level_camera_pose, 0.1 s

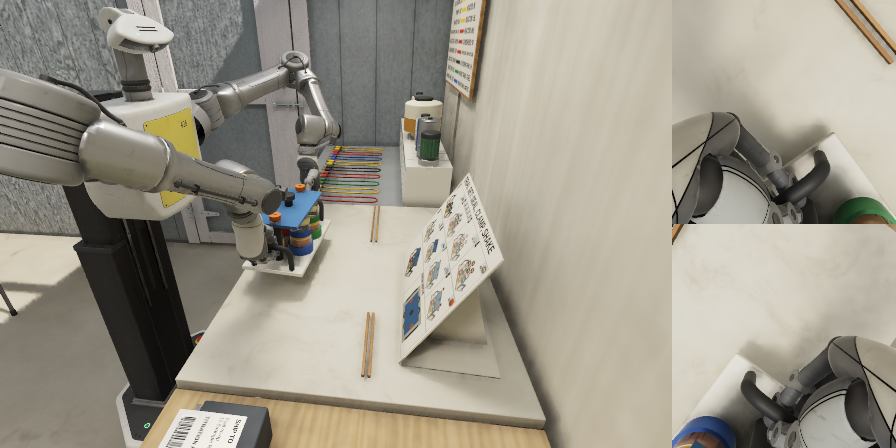R -163 441 755, 18 54 82, -13 84 -52, 0, tips 19 50 132, 26 60 135, 7 56 134, -11 60 132. L -101 446 1020, -19 53 -82, -11 -84 -52, 0, tips 18 -45 133, 26 -56 136, 3 -51 134, -12 -56 131. Base. Camera 583, -1 46 89, 100 2 0
R459610439518554582487584448000t500500500i500500500m500500500r500500500 L475611505481553418489416448000t500500500i500500500m500500500r500500500 B500500500

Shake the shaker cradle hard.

R457586438519555582488584447000t504533480i494476488m499490495r500492497 L473588506482554418488416447000t505464480i493525487m502509494r501506497
